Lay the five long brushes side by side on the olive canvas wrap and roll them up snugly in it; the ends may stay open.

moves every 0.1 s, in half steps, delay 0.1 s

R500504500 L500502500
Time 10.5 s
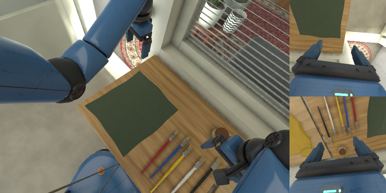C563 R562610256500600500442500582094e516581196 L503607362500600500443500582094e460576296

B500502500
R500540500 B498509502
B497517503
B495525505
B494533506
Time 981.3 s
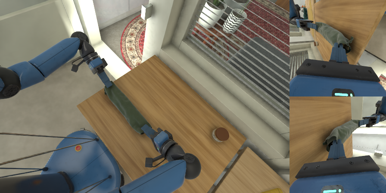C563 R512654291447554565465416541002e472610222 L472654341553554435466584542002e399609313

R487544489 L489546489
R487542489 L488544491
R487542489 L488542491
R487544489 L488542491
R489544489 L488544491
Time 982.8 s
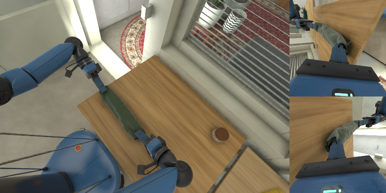C563 R505656286447554565465416541002e465610219 L466656336553554435466584542002e395610307

hold
hold
R500542500 L499540502
R500546500 L499542502
R500548500 L502546501
R502548501 L502546501
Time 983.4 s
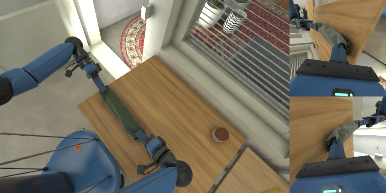C563 R505657286447554565465416541002e465610219 L466656336553554435466584542002e395610307

R502548501 L500546500
R502546501 L499548502
R502546501 L499548502
R502546501 L500544500
R502546501 L500544500
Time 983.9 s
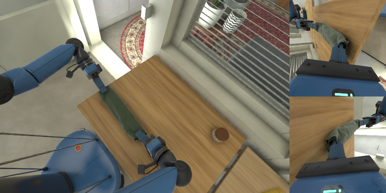C563 R506659286447554565465416541002e466610220 L466658336553554435466584542002e395610308

R500544500 L500544500
R500542500
hold
hold
hold
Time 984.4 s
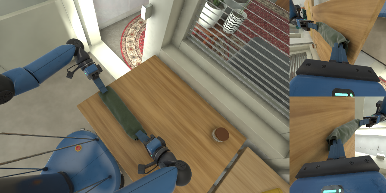C563 R506660286447554565465416541002e467610220 L466659336553554435466584542002e395610308

hold
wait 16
R498538499 L500538500
R498536499 L500536500
R500536500 L500536500
R500534500 L500534500
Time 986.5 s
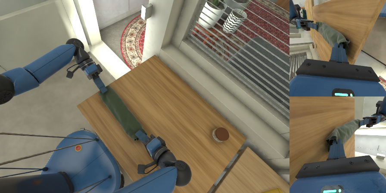C563 R506660286447554565465416541002e467610220 L466659336553554435466584542002e395610308

R500534500 L500534500
R500534500 L500534500
R502532501 L500534500
R500532500 L500532500
R500532500 L500532500
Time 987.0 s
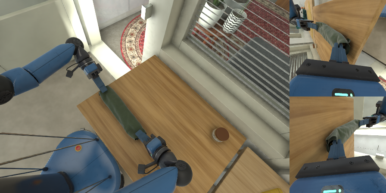C563 R506658286447554565465416541002e466610220 L466657336553554435466584542002e395610308

R500530500 L502530501
R500530500 L502530501
R500530500 L500530500
R500530500 L500528500
R500528500 L500528500
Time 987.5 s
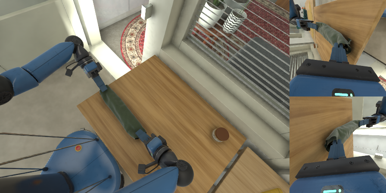C563 R506656286447554565465416541002e466610219 L467655336553554435466584542002e395610307

R500526500 L500526500
R502526501 L499524502
R502526501 L501524503
R500524500 L502526501
R500522500 L502524501
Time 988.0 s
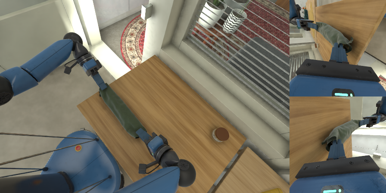C563 R506652287447554565465416541002e466610219 L467651337553554435466584542002e395610307

R500522500 L500522500
R501522503 L500522500
R501520503 L502520501
R503518503 L504518501
R505518504 L503518503
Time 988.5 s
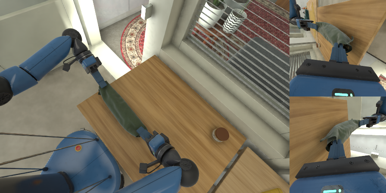C563 R507647287447554565465416541002e465610219 L467646337553554435466584542002e395610306

R507518505 L505518504
R508518507502500501500 L508518507
R510520508 L510520508
R512524509 L511522511
R515528512 L516528513
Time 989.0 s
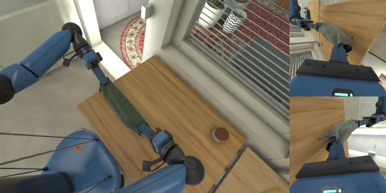C563 R509641289447553566466415541002e467610220 L469640339553554435466584542002e396610308

R518534515 L520534514
R519540516 L521540517
R522544515 L521544519
R520548514 L521548519
R520550514 L519550516
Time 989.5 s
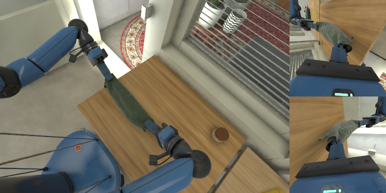C563 R514641293446553565466415541002e473610223 L475640343553554435466584542002e399609313

R520550514 L518550514
R520550514 L516552513
R518552514 L516552513
R516554513 L516554513
R516554513 L516552513
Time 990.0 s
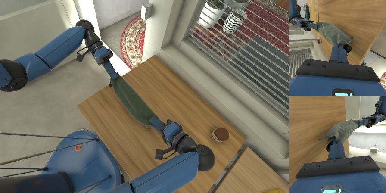C563 R519644297446553566466415541002e479608226 L480644347553554435466584542002e403608318

R516554513 L515552512
R515554512 L514552514
R515552512 L514552514
R515550512 L515552512
R517550511 L515552512
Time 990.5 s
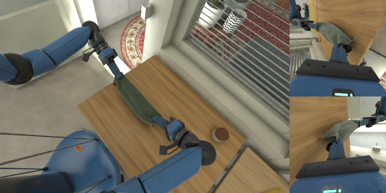C563 R524648301446553565466415541002e484606229 L484647351553554435466584542002e407606323

R515550510 L515550512
R515548512 L515550512
R515550512 L513550511
R513550511 L511550511
R512548509 L509550510
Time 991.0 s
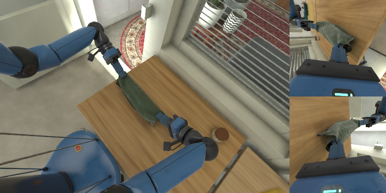C563 R528651304446553566466415541002e490604232 L488650354553554435466584542002e411604328

R512548509 L511550511
R510548508 L512550509
R510548508 L510548508
R508548507 L508548507
R506548507 L506548507
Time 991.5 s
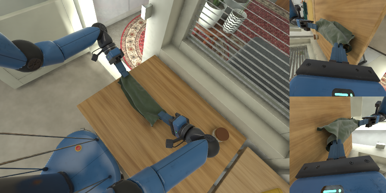C563 R531654306446553566466415541002e495601235 L491653356553554435466584542002e415601332

R507548505 L504548506
R506550502 L505548504
R506548502 L505546504
R506546502 L505546504
R504548501 L503548503
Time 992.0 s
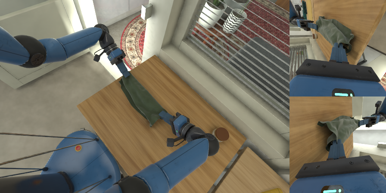C563 R532656308446553566466415541002e498599236 L493656358553554435466584542002e417599335

R503548503 L503546503
R503546503 L501546503
R504544501 L501546503
R502544501 L501546503
R502546501 L503544503
